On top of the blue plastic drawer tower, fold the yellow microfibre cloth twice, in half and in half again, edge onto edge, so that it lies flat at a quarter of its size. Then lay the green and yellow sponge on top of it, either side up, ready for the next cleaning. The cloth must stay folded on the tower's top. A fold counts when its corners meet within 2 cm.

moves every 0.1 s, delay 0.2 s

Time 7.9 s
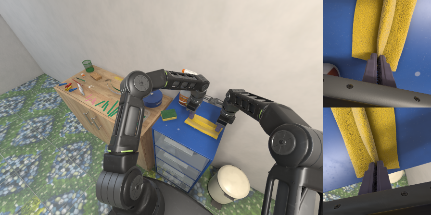C549 R581674353501600500559499580004e574570276 L546674377500600500440500420005e476578336

R500499500500500500540 L500499499501500500540
R500499499500500500540 L500499499500500500540
R500499498500500500540 L500499499500500500540
R500499499500500500533 L500499499500500500537
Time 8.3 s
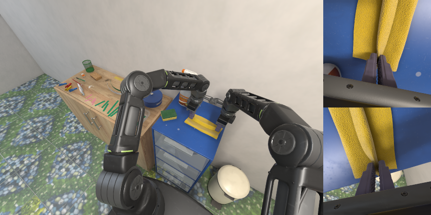C549 R582674354501600501559498581015e574571276 L546674377500600501440501420010e477578336

hold
hold
hold
hold
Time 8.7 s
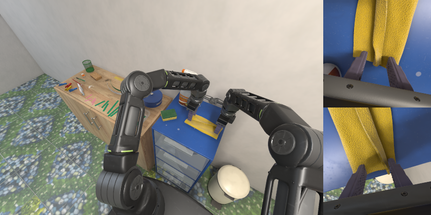C549 R582674354501600501559498581051e574571276 L546674377500600501440501420046e477578336

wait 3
R502499501503500498500 L505501502503500498500
R504499504505500497500 L509503504505500496500
R505498506507500496500 L509504503506500495500
R507498508508501494500 L507505502507500495500
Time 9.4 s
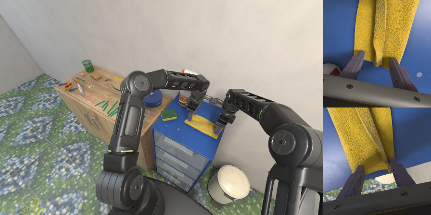C549 R582674354503600503559496581052e574570276 L547674378501600502440503420052e477578336

R508496510510501492500 L506502504507500495500
R509493511511500492500 L507498507507500494478
R508488509509500494500 L508494510508500494500
R507483505506500495500 L509492512509500494500
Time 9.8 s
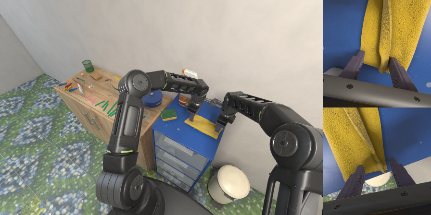C549 R585673359511598515559481579052e571566274 L551676380509599512441515421052e475576335

R508481496 L509491510509500493500
R511483485499500501500 L508491509509500493500
R514487478498500502500 L507493508509500494500
R516493476497500502500 L507493506507500495500
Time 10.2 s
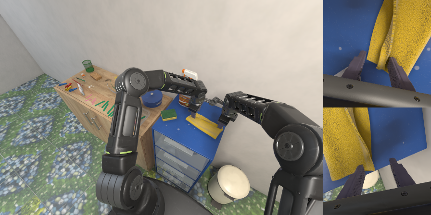C549 R589667361518595524557470576052e569561270 L555674385518595524443530424042e474573333

R517495475497500502500 L509487498504500497500
R516494475497500502500 L511482491501498499500
R516494474497500502500 L511486485497488499500
R517494474496500503500 L511492483494477498500
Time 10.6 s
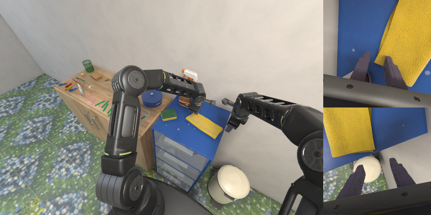C549 R595663351515597521558474578052e575557262 L558670387525591534446542427030e473569331

R517494475496500503500 L512497481493473498500
R516494476497500502500e506495488 L513498479493472498500
R515494475497500502500 L512498477492471497500
R515494475497500502500 L512498477492471497500e520505499
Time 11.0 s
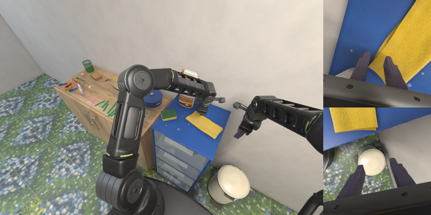C549 R603661340511598516558480579052e580554256 L563666380518593533471537412030e480567328

R516494475497500502500 L513499478493472498500
R516495475496500502500 L514499478493472498500
R516494475496500502500 L513498477492471498500
R516494476497500502500 L512498477492471497500
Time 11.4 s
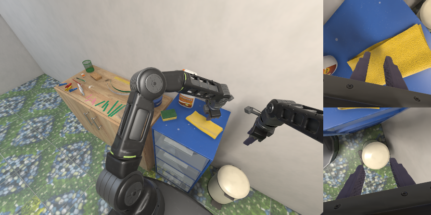C549 R610658329508599512559486580052e583552249 L569666371508596528513526404030e489568327

R516494476497500502500 L513498478493472497500
R515494476497500502500 L512500479493472497500
R513495479497500502500 L511501482493473498500
R511495481497500502500 L509503485493477498500
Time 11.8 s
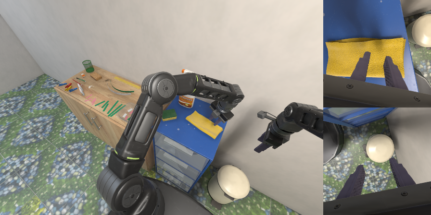C549 R617656319505600507559491580052e585550243 L575665361502598518555514418030e498570325

R509496485 L510510486496486498500
R508497487498500501500 L510516487498494499500
R506497489 L508519490
R504498492 L505518495e506511504
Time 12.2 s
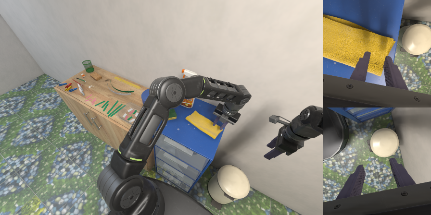C549 R623654310502600503559496580052e587550239 L580668354500600509579506439030e503573324

L502511497
hold
hold
hold
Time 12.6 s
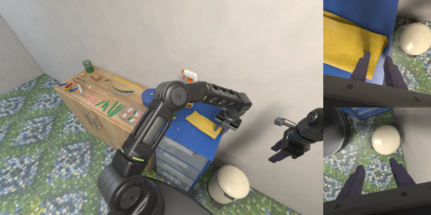C549 R625654307501600502559497581052e588550238 L583675351500600508580505441030e506577325

hold
hold
R498498500 L498499500
hold
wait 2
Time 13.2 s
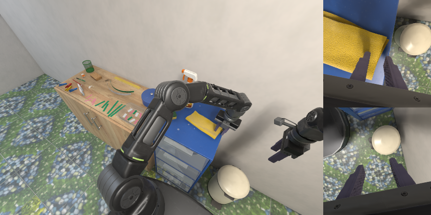C549 R625654307502600502559497581052e588550238 L583675351500600508580505440030e506577325

L496502501500504500500
L491506505500511500500
L490506506500511500500
L494505503500506500500
L499503500
